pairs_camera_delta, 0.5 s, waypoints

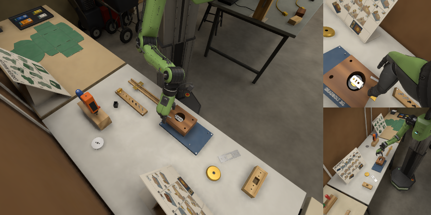R 36 37 810, 15 41 90, -53 80 -27, 48, tips 15 3 125, 15 89 126, 6 44 74, -10 41 66. Base. Camera 806, 1 -54 -84

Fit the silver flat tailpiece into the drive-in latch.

position x=-9 y=-7 z=-4 rotation rx=-9.2 ry=-8.2 rz=-10.0 grip=-29 thumb thumb_x=+0 thumb_y=+19 thumb_z=+0 index index_x=+0 index_y=-22 index_z=+0 middle middle_x=+0 middle_y=+0 middle_z=+0 ring ring_x=+0 ring_y=+0 ring_z=+0 | base forward=+0 left=+0 turn_left=+0.0
